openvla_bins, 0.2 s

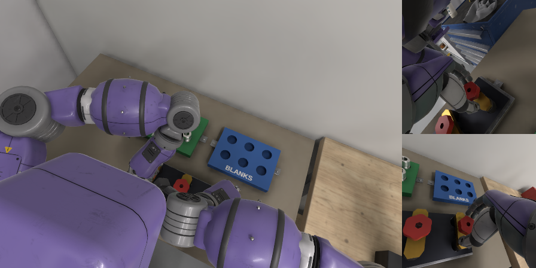R 36 171 603, -7 48 87, 82 -47 32, 52, tips 15 13 125, 24 80 126, 6 80 126, -10 42 61. L -136 97 634, -7 48 87, 74 -57 37, 52, tips 15 -13 125, 24 -80 126, 6 -80 126, -10 -41 61. Camera 709, 7 -48 -87

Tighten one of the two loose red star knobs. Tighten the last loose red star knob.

128 128 128 130 115 105 139 128 128 128 128 128 128 128 128 128 128 127 130 128 128 127 130 114 103 137 128 127 128 128 128 128 128 128 128 128 129 131
